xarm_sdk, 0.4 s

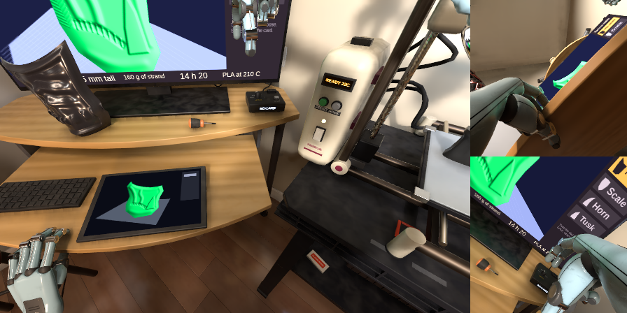R 588 -61 401, 0 0 -100, 100 0 0, 108, tips 16 24 126, 26 155 127, 7 155 127, -10 63 72, -21 60 65. L 432 410 -13, 96 14 -25, -24 -3 -97, 25, tips 16 -69 127, 25 -110 127, 6 -111 127, -11 -110 122, -28 -106 106. Head -5 42. Camera 180 -7 474, 74 -6 -67, -9 -100 0
right.set_servo_cartesian([587.5, -61.3, 401.5, -179.9, 0.1, 90.0])
right.set_gripper_position(850)
right.move_thumb(16.2, 23.7, 126.4)
right.move_index(25.8, 155.2, 127.3)
right.move_middle(6.5, 155.1, 127.3)
right.move_ring(-9.7, 63.1, 72.2)
right.move_little(-20.9, 60.4, 64.9)
left.set_servo_cartesian([432.3, 409.6, -13.1, -104.2, 0.3, -82.1])
left.set_gripper_position(198)
left.move_thumb(16.0, -68.7, 127.4)
left.move_index(24.9, -109.9, 127.2)
left.move_middle(5.9, -110.8, 127.4)
left.move_ring(-11.0, -109.7, 122.0)
left.move_little(-27.9, -106.5, 106.2)
head.move(-5.0, 42.1)

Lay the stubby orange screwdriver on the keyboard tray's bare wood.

right.set_servo_cartesian([607.1, -45.8, 390.3, -179.8, 0.1, 90.7])
right.move_thumb(16.0, 25.8, 126.9)
right.move_index(25.8, 153.2, 127.8)
right.move_middle(6.5, 153.6, 127.8)
right.move_ring(-9.6, 63.2, 70.0)
right.move_little(-19.9, 60.4, 61.6)
left.set_servo_cartesian([430.4, 408.9, -13.0, -105.7, 0.1, -82.1])
left.set_gripper_position(77)
left.move_thumb(17.2, -82.0, 124.0)
left.move_index(23.8, -98.7, 125.0)
left.move_middle(5.8, -103.2, 126.3)
left.move_ring(-11.0, -107.9, 121.4)
left.move_little(-27.9, -106.3, 106.2)
